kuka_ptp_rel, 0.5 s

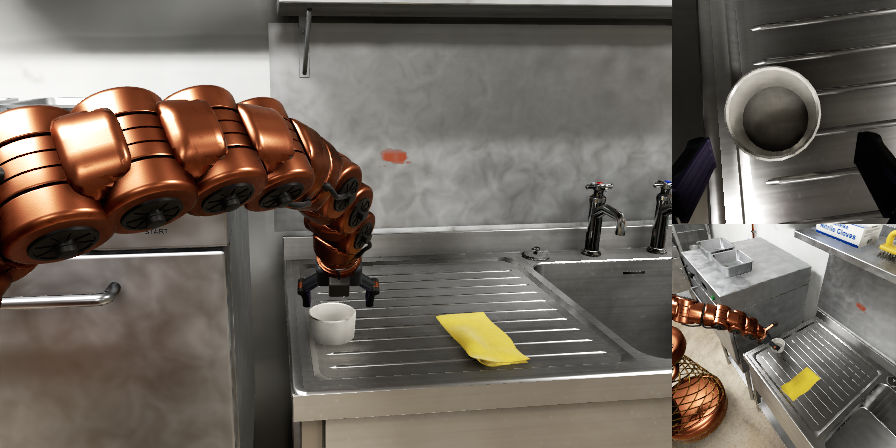R joints 12 10 32 18 -32 13 -39, 590 -407 80, 59 -6 -81, -10 -100 0, 95. Torso joints 587. Camera -333 -302 481, 96 -11 -27, -11 -99 0

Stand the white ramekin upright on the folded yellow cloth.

PTP_REL {A1 0.49, A2 1.12, A3 -1.56, A4 0.15, A5 4.88, A6 -0.86, A7 -1.43}
SET_torso({t1 0.9})
